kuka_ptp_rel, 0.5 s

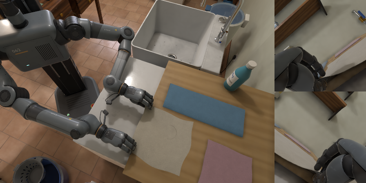R joints 82 -1 -57 34 -157 10 -136, 726 294 902, 55 45 -70, 53 46 71, 4, tips 17 37 123, 25 58 124, 6 56 125, -13 56 121. L joints 9 72 -28 119 -17 -83 96, 579 439 903, 50 49 -71, -51 -50 -70, 3, tips 18 -42 122, 25 -65 124, 6 -57 123, -14 -58 121. Torso joints 516. Camera 852 262 1665, -43 19 -88, 38 92 1

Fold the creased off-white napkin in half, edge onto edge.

R: PTP_REL {A1 0.77, A2 2.18, A3 -1.79, A4 3.04, A5 3.16, A6 2.04, A7 -0.41}
R: GRIP(0.0)
R: SET_thumb({thumb_x 0.1, thumb_y 3.7, thumb_z -0.1})
R: SET_index({index_x -1.6, index_y -7.2, index_z 0.0})
R: SET_middle({middle_x 0.0, middle_y -6.6, middle_z -0.5})
R: SET_ring({ring_x 0.9, ring_y -5.5, ring_z 0.1})
L: PTP_REL {A1 0.26, A2 0.58, A3 2.15, A4 1.91, A5 4.42, A6 -1.11, A7 -2.57}
L: GRIP(0.0)
L: SET_thumb({thumb_x 1.9, thumb_y -15.0, thumb_z -6.9})
L: SET_index({index_x -1.0, index_y 12.1, index_z -3.6})
L: SET_middle({middle_x 0.0, middle_y 7.5, middle_z -1.6})
L: SET_ring({ring_x 0.4, ring_y 5.3, ring_z -0.8})
